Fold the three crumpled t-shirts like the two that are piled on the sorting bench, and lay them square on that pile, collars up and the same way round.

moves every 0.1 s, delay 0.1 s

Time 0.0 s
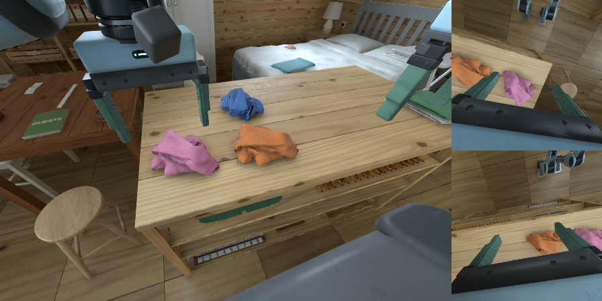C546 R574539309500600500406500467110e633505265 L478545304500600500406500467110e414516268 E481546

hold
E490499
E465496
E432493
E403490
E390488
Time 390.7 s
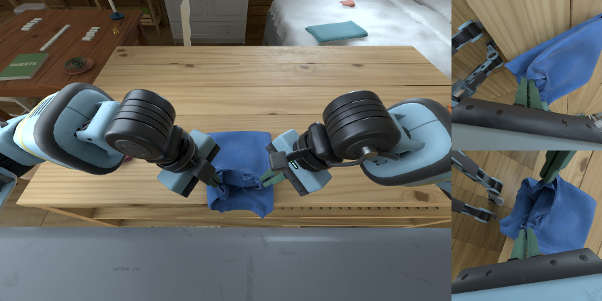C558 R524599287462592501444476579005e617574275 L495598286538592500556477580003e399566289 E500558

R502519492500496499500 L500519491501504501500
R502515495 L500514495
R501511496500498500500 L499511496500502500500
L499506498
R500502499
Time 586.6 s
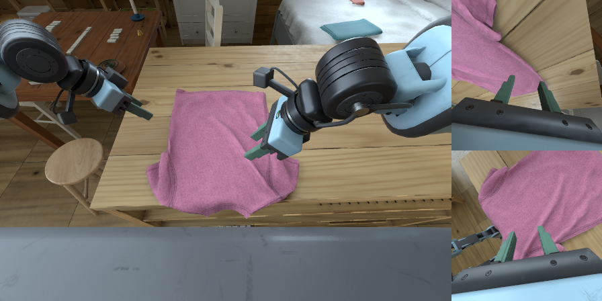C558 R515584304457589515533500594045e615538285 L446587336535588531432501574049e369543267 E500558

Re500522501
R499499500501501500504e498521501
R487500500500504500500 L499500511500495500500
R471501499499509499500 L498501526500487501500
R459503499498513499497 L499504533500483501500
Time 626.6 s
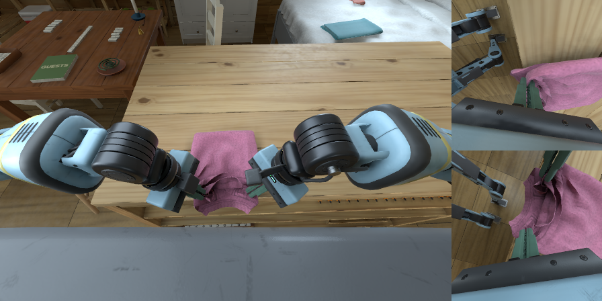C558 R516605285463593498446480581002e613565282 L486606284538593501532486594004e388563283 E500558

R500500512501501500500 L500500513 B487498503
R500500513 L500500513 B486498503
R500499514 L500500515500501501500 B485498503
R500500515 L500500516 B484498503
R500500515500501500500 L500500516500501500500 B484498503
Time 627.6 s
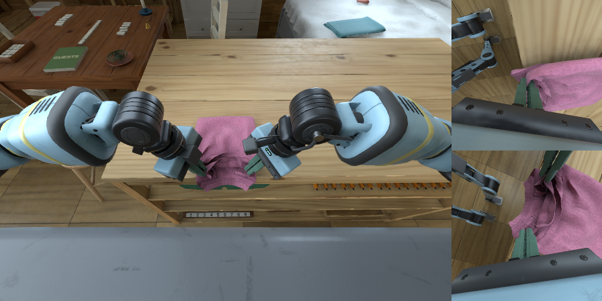C558 R516605301463593500448479583002e611564284 L486606300537593500534487593004e390562285 E500558

R500500511 L501500511 B488498502
R500500510 L501500510500501500500 B490499503
R500500508 L500500509 B491499502
R500500506 L499500507e501496502 B493499502
R500500505 L500500505 B495499501
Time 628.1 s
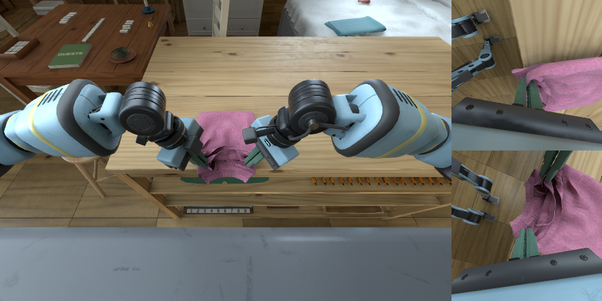C558 R516605305463593500448479583002e611564284 L486606305537593499535487593004e391561286 E500558

R500500503500501500500
hold
hold
hold
L500500500
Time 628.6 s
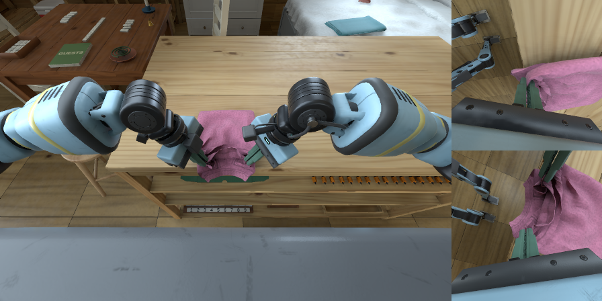C558 R516604306463593500449479583002e610564285 L486606306537593500535487593004e391561286 E500558

hold
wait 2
R500500500502501500500 L500500500502499500500
R501500500504503500500 L499500500504498500500
R502500500506505501500 L498500500507497500500
R502500499508506501500 L497499500509496500500
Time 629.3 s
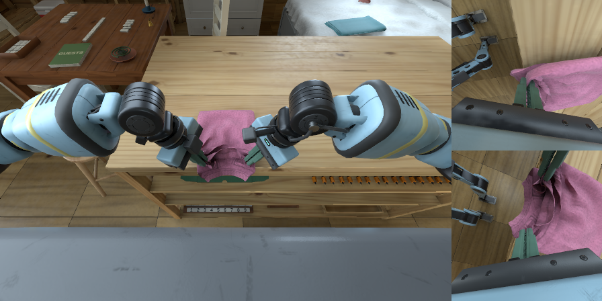C558 R517604306462592507452474584002e612564283 L485606306537593506532481593004e390561285 E500558

R502499499509507501500 L498499500510495499500
R503499499509507500500 L498499501510495499500
R503499500509507500500 L497500501510495500500
R503499500509507501500 L496499500510495500500
R503499500509507501500 L497498500510495500500
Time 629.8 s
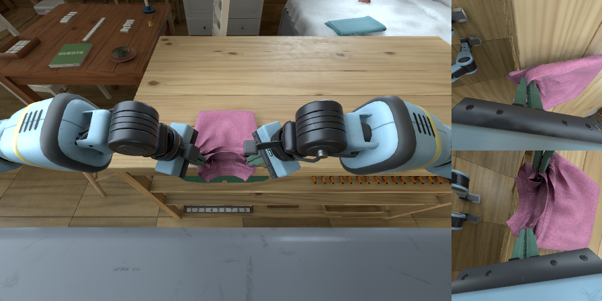C558 R518604306463589527464460584002e614565281 L484605306536589526523464590004e387562283 E500558

R504499500508507501500 L497498500510495500500
R503500500507506500500 L497499500508496500500
R502500500505504500500 L498500500506497500500
R501499500503502500500 L499500500
R501500500 L500500500501499500500
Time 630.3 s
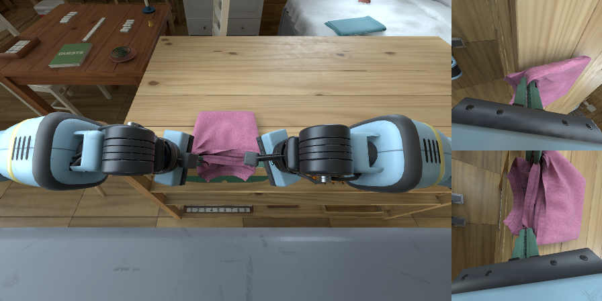C558 R519604306466585540471450582002e615567280 L483605306534585540518453586004e387564282 E500558

hold
hold
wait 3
R500496500499501500500 L500497500499500500500
R500493500497501501500 L500493500498500500500
R500488501495501501500 L500488501496500499500
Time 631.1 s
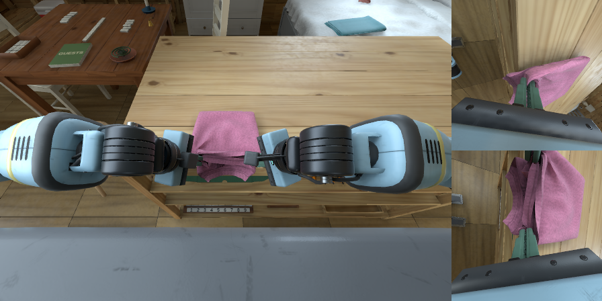C558 R519602305466586538472452583002e614567280 L483603306534586538517454587004e387563282 E500558

R500486502493501501500 L501486501493500499500
R499485501491501502500 L500486500491500499500
R499488498491502502500 L499488499491500499500
R500493493494502501500 L500492494495500499500
R501498489 L501497489
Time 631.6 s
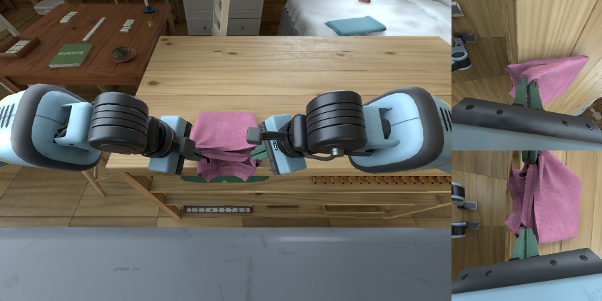C558 R519596305464589527476463590002e614563282 L483597305536589527517465592004e387559283 E500558

R500506491501501500500 L501505490501499500500e499501499
R499513495503501500500 L500513494503499500500
R499516498503500500500 L499516498503499500500
R500515499503500500500 L499516498502500500500
R500512499 L500512499502500500500
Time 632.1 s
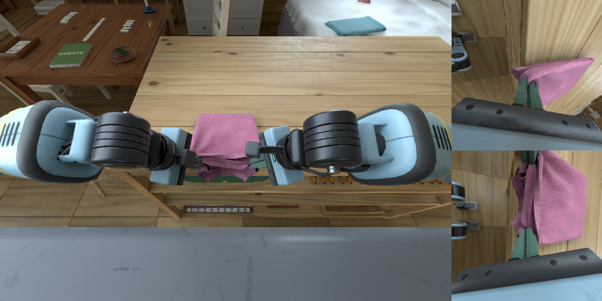C558 R519602302464588531476459588002e614567280 L483603302536588531516462591004e387562282 E500558

R500509499501501500500 L501509499
R500505500 L501505500
hold
R500500500
hold
R500500500500500500518 L500500500500500500516
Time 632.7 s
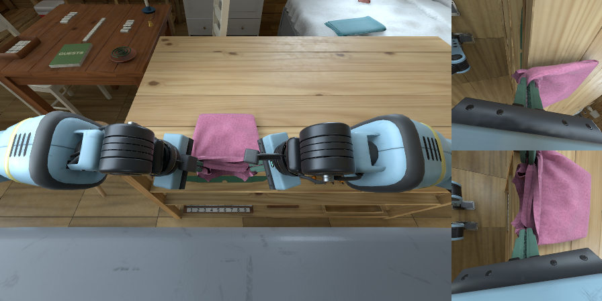C558 R519605302465588532477459588002e614568279 L483606302536588532516461591004e387564281 E500558

R500499500e501496502 L500499500
R500498500 L499498501
hold
hold
hold
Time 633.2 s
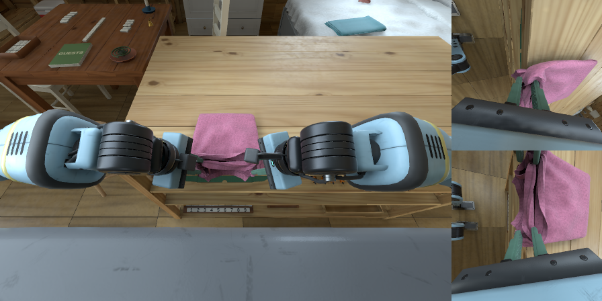C558 R519604302465588532477459588020e615567280 L483605302536588532516461591020e386563281 E500558

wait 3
R502497498500500500505 L498496498500500500505
R504493496500500500506 L496492496500500500506
R507489495 L494489495
R509487495499500502504 L491487495499500499504
R511486497496501506500 L490486496497500495500
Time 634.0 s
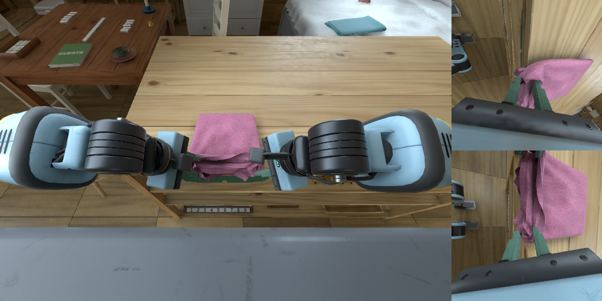C558 R522600300464588532478459588030e618565278 L480601300536588531515461591030e384561280 E500558

R511486498493501510504 L490486498495501490505
R510487499492501512500 L489488498493502488500
R510488499491502512504 L489489499493501488503
R511489499492502512500 L489489500494501489500
R512492499493501511500 L489491500494501490500
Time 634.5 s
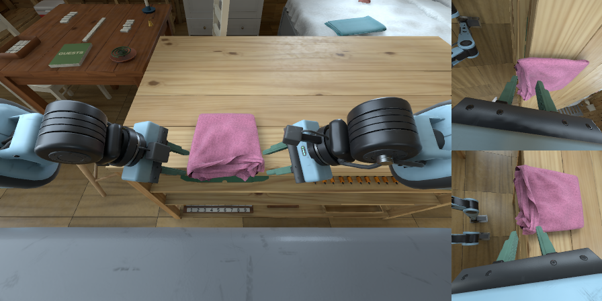C558 R528593299447582521488468594038e630561266 L474594300554582521510469595038e371557267 E500558

R510495500494501509500 L490493500495501492500
R507497501496501506500 L492495501497501494500
R504499500
R501500500499500501505 L499500501500500499505
R500500500 L500500500500500500500
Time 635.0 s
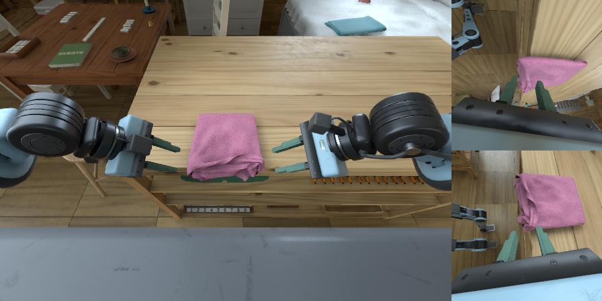C558 R531591299440578517492473596043e634559260 L471592300561578517509473596043e367556261 E500558

R500500500500500500497 L500500500
L500500500500500500497
hold
hold
R499501504499500500500
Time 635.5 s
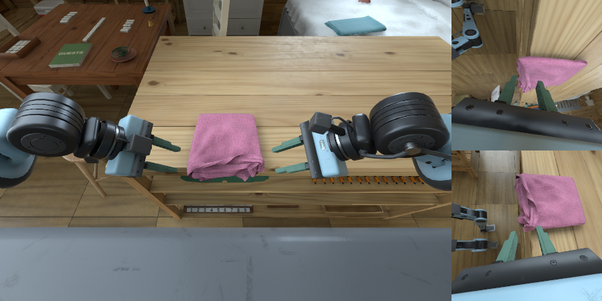C558 R531591299439578517492473596040e634559260 L471592300561578517509473596040e367556261 E500558

R497501508497500499494
R496501512494501498500
R496500515493501497494
R495500517492500497500
R493501517491500497494
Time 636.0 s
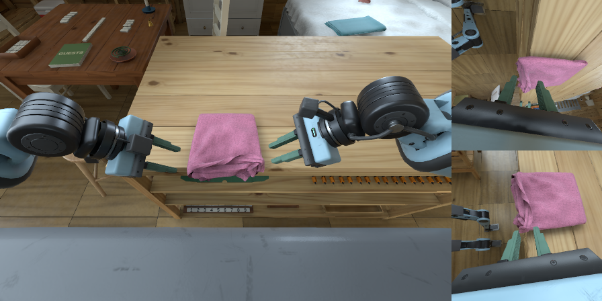C558 R529591306442581509492484598028e629561268 L471592300561578517509473596040e367556261 E500558

R492501517490501496500
R492501516489502495492
R491501515488501495500e478496524
R489502514488501496495
R487505511491501497500
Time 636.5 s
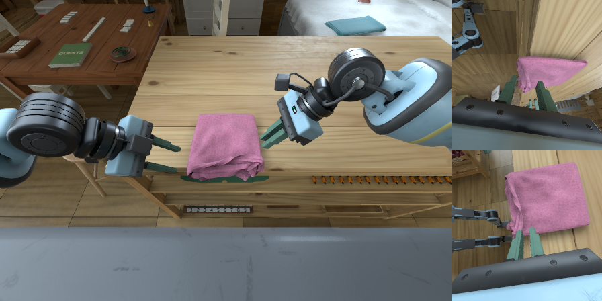C558 R524592314449586492493505600007e617560280 L471592300561578517509473596040e367556261 E500558

R486509507495501498500
R486513504
R488515502500500500493
R492514497500500500500
R495511490
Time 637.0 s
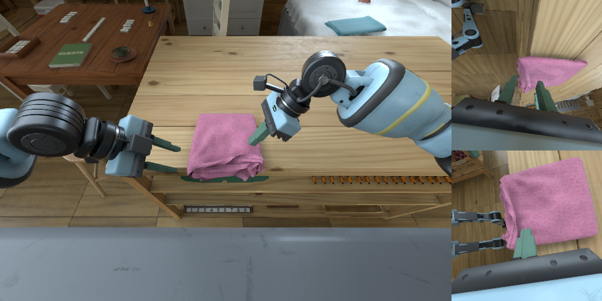C558 R518599316451586488494511599000e611563284 L471592300561578517509473596040e367556261 E500558

R498507484
R500503481
R501499480
R501498480
R501498480
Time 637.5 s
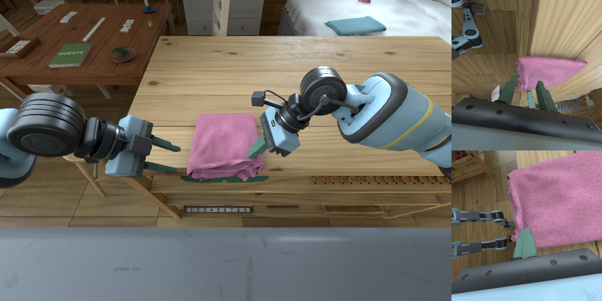C558 R517600306450586488494510599000e614565281 L471592300561578517509473596040e367556261 E500558

R502499481
R503499481
R504498482500500500514
R507496484500500500506
R511493487501500502516e515493489
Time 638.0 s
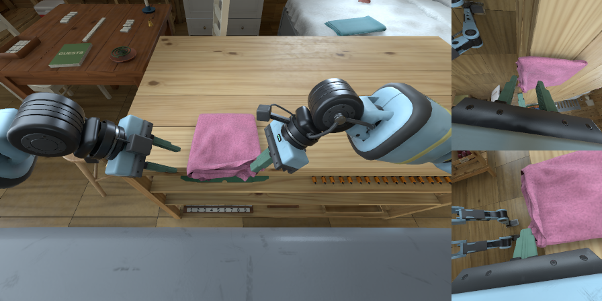C558 R519599296450586488494510599003e618565278 L471592300561578517509473596040e367556261 E500558

R514490492504501505500 Le500497501
R516489495506502507518
R516489497506502507500
R515490499505501506505
R511492500504501505500
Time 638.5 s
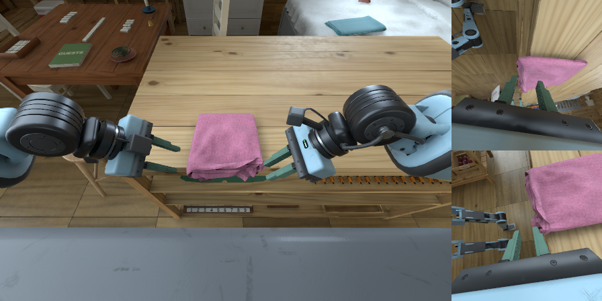C558 R527593293441581498496500600030e630561266 L471591300561578517509473596040e367555261 E500558

R508495500502501503500
R504498500501501502500
hold
R500500500500500500500
hold
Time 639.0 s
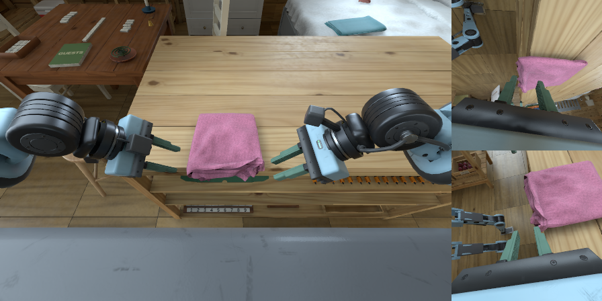C558 R529592293439579500497498600030e633560262 L471592300561578517509473596040e367555261 E500558

R500500500500499500505 L500500500500500500504
R502500499503496500500 L498500499502503500500
R504500498506493501500 L497499497504507500503
R505500498508490501500 L495500496507510500500
R506501497510488501503 L494501496508512501500
R506502497511487501500 L495501497508513501500
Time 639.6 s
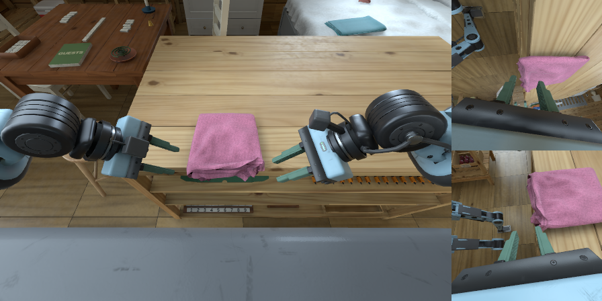C558 R531592293438578500486488598038e635559259 L469592299563577515519466592043e365554258 E500558

R505502497512486501503 L496501497509513500504
R504502498512486501500 L497502497509513500500
R503502498511486501503 L497502497509513500506
R503503498511487501500 L497503497508512500500
R503503499511487501504 L497503497508512500500
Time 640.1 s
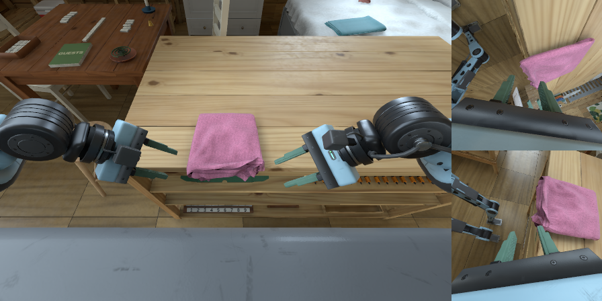C558 R533593291436577501462467587044e637559255 L468592297565575512540452578050e363554254 E500558

R502503499511487501500 L498503496508513500500
R501503499511486501503 L499503497509513501504
R501504500511486501500 L499504497509513501500
R502504501511487501503 L499505497509513500500
R501504500511487501500 L499505497508513500500
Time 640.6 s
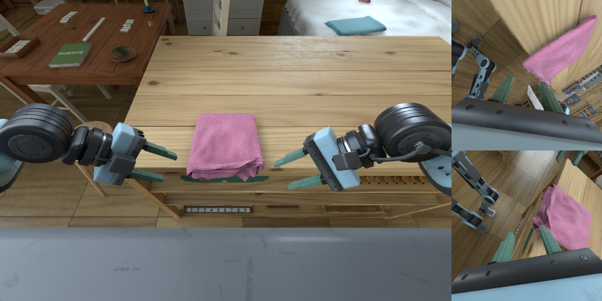C558 R534595291434575500443450566054e638560253 L467594295567574508557441557054e362555253 E500558

R500504499511486501503e501498499 L499505497508513500504
R500504499512486501500 L499505498509513500500
R501504500512487501505 L499505498509512500504
R501505500511489501500 L500505498509511500500
R499505501511491503511 L501505499509508498511
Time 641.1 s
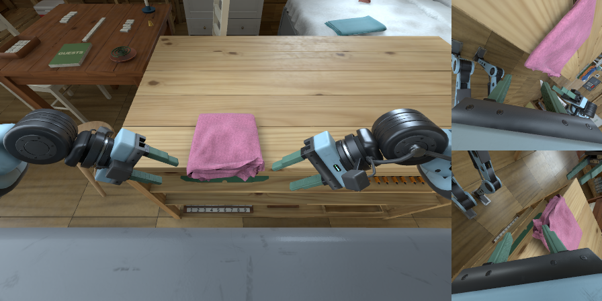C558 R535597291433574500431438538062e638560252 L466597294569572504568434532062e362556252 E500558

R497505502511498507500 L503506500509502494500
R495506503511504510511 L505507501508496491512
R493508503511507511500 L507508501509493489500
R491510504511508512511 L508511502509492488511
R490510505511508512500 L510512502509492488500e498506490
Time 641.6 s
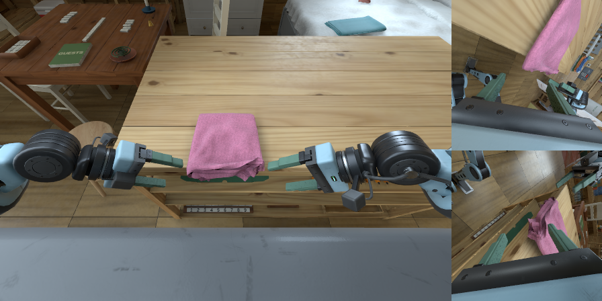C558 R532601292423562516442422524091e641561244 L469601294578561517557421521092e360558245 E500558

R490510505510508512507 L510511502509492488506
R492509504509506511500 L509509501508493490500
R495508502507505508500 L507508501505495492500
R498505501504503504500 L504504501503497496500
hold
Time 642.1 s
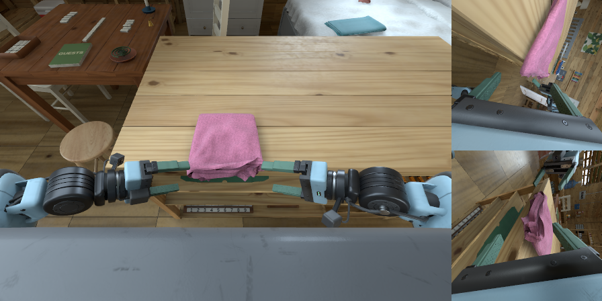C558 R528606294416543534460410516102e640567239 L473606295584543533540410516102e361564242 E500558

hold
hold
R497501501 L503501501
R493503502 L507503503
R489506504 L511506504
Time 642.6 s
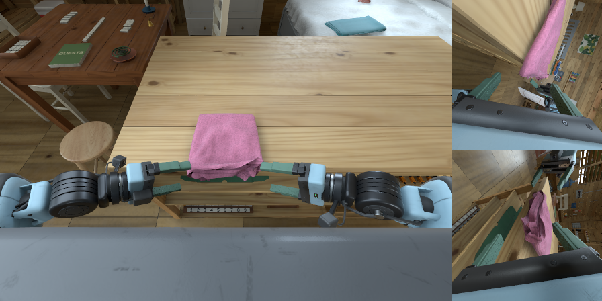C558 R527606295416543534461409516102e640569240 L475607296584542534540409516102e362566243 E500558

R486508506 L513507505
R485508507 L514507506
R485507507 L514508507
R485507507 L516508506
R485507506 L515507506
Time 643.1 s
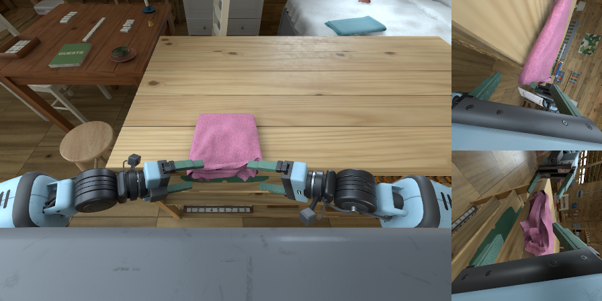C558 R519610298416543534461410516102e633579244 L483611299584543534540410516102e367576248 E500558

R489506504 L512505505
R492504503 L509504503
L505502501
hold
R500501500
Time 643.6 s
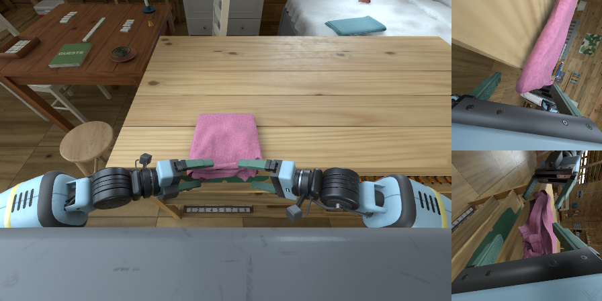C558 R515612300416543534460410516102e630584246 L487613300584543534540410516102e371580250 E500558

hold
R500500500500500500494 L500500500500500500494
R500498499499499499500 L500498500499501501500
R500495499499499498489 L501496499499501502487
R499494500499499496500 L501493499499502503500
R499493500499498496491 L501492499498502504492
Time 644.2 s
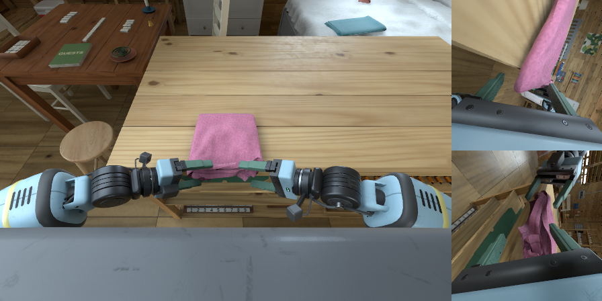C558 R515611299417545533458411516088e630583248 L487611300583544533542410516087e371579252 E500558

R499492499498498496500 L501492499498502505500
R500492498498498496493 L501492498499502504493
R500491498 L500491498
R500491499500500500493 L500490499500500500493
R500491499 L500490499
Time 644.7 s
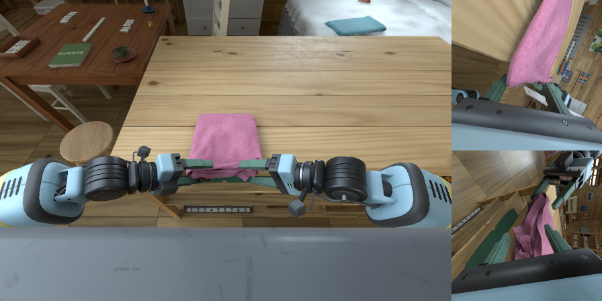C558 R515607299419550529453414517065e630581251 L487607299581550529547413516066e371576255 E500558

R500491499500500500490 L500491499500500500490
R500492501 L500493500
R499494503 L500495503
R499497505 L500497506
R500499508e499496506 L499499509
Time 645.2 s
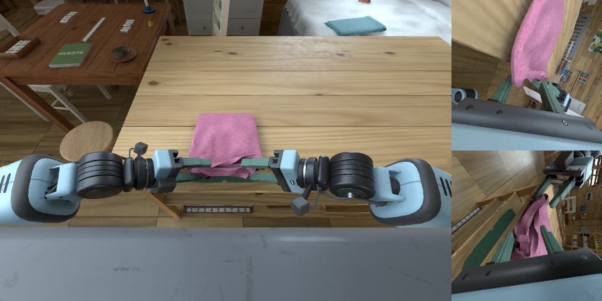C558 R514603299419550530453414517055e630580252 L487603300582550529547413517055e371575256 E500558

R500500510 L499500509
R500500510500500500503 L499501509500500500503
R500500508 L500501508
R500501507500500500495 L500501507500500500497
hold
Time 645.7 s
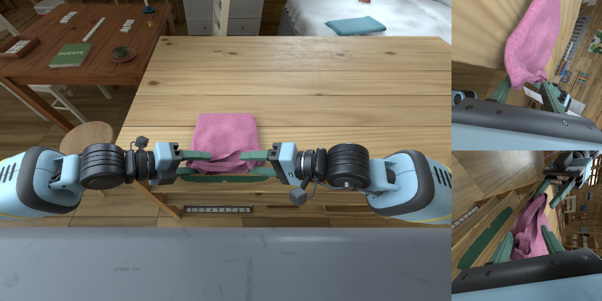C558 R515603304419550530453414517057e629578255 L487603304582550529547413517057e371574258 E500558

R500500501
hold
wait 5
R500501497 L500501497
R501501493500500500505 L500501494500500500505
R501500490 L500500491
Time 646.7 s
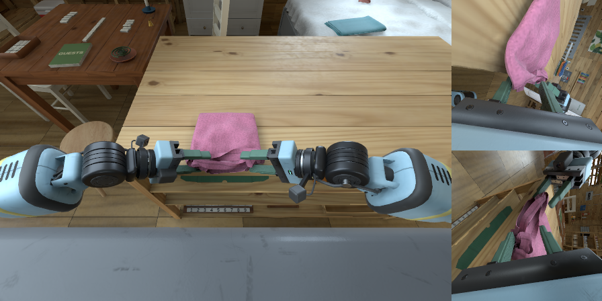C558 R515603304419550529453414517052e629579254 L487603304582550529547413517054e371574257 E500558

R501499489 L500500488
R500500489 L500501487
R500502490500500500516 L500501489500500500516
R500506493 L499506492
R500510496500500500514 L500510496500500500514
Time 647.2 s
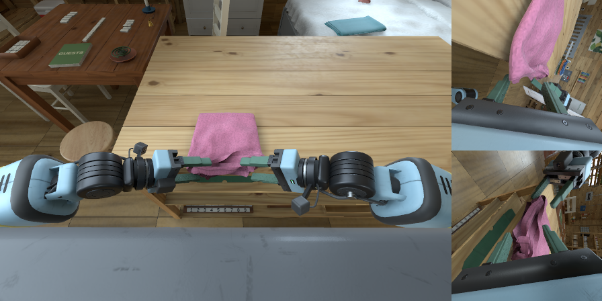C558 R515604298419550530453413517073e630579251 L487604298582550529547413516074e370575254 E500558

R500512498501500501500 L500512499500499499500
R499512499501501502511 L501512500501499498511
R500512500501502503500 L500511501501499496500
R501510502502502505506 L499511501502498495506
R501509502502502505500 L500509500502498496500
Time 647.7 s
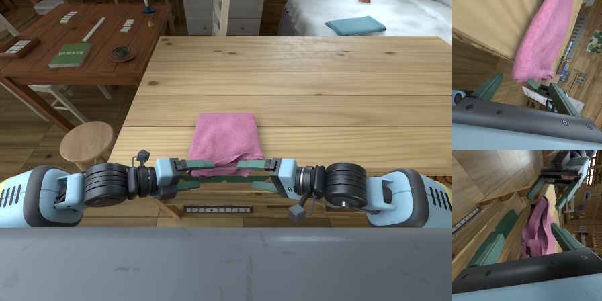C558 R515610298417547532456412517101e630582247 L487610298583546531543411516102e370579250 E500558

R501507500 L501506499501498497500
R500504500501501501500 L501503500
hold
R500500500500500501500
hold
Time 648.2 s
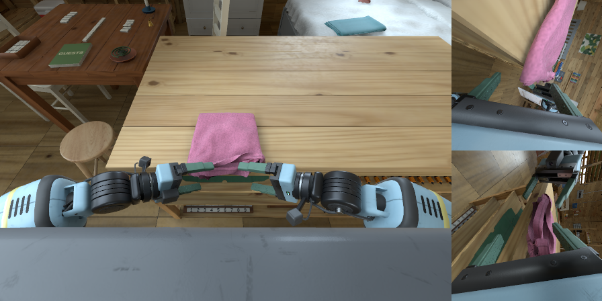C558 R515612298416543534460409516102e630584245 L487612298584543534539409516102e370581249 E500558

hold
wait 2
R497500501 L503500501
R495500502500501500503 L506500503500500500503
R492499503 L509500504500499500500
R491498504500501500496 L511498504500499500493
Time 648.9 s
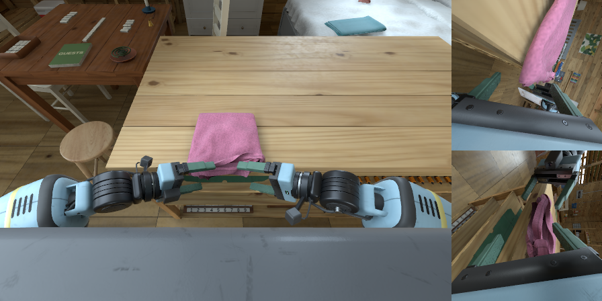C558 R514612298416542535461409516105e629586246 L489612299584543534539410516105e372583250 E500558

R490497505500501500500 L512498504500499500500
R491496504500501500490 L511496504500498500493
R493494504500502500500 L508494504
R495492504500502500486 L505492504500499500485
R498490503 L502490503
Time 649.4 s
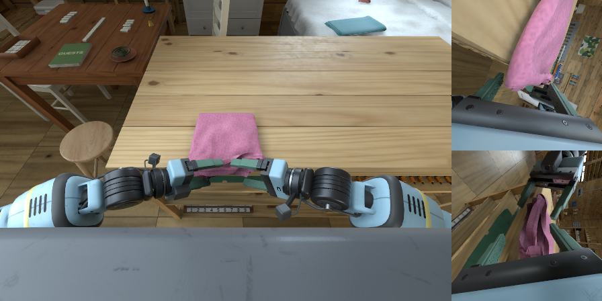C558 R509610301417542537461409517084e624590248 L494610301583543536539410517085e377587253 E500558

R501488501500500500478 L499489502500499500478
R503490500 L496490500
R504494499 L496494498
R503497499 L497497498
hold
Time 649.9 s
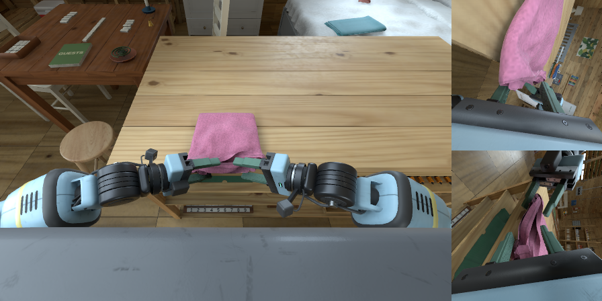C558 R510605301417542537461409517056e626588249 L493606301583543537539410517056e376585253 E500558

hold
hold
R500498500500500500494e501496503 L500498501500500500494
R501497501500500500486 L499497501500500500486
R502499503 L498498503
R502501503500500500486 L498501504500500500486
